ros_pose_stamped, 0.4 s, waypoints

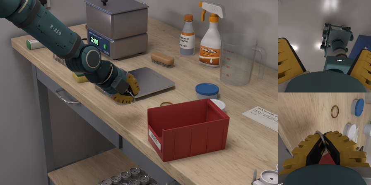R 693 62 985, 71 1 -70, 70 1 71, 0. L 484 256 1249, 0 0 -100, 0 -100 0, 87. Camera 78 -866 1551, 51 73 -45, 82 -57 0
right_pose: {position: {x: 0.6935, y: 0.0615, z: 0.9852}, orientation: {x: 0.648, y: 0.657, z: 0.276, w: 0.269}}
right_gripper: {position: 0.0000}
left_pose: {position: {x: 0.4837, y: 0.2559, z: 1.2485}, orientation: {x: 1.000, y: 0.000, z: 0.000, w: 0.000}}
left_gripper: {position: 0.0870}

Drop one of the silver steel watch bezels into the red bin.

right_pose: {position: {x: 0.7230, y: -0.0305, z: 1.0372}, orientation: {x: 0.648, y: 0.657, z: 0.275, w: 0.269}}
left_pose: {position: {x: 0.4839, y: 0.2562, z: 1.2484}, orientation: {x: 1.000, y: 0.000, z: 0.000, w: 0.000}}
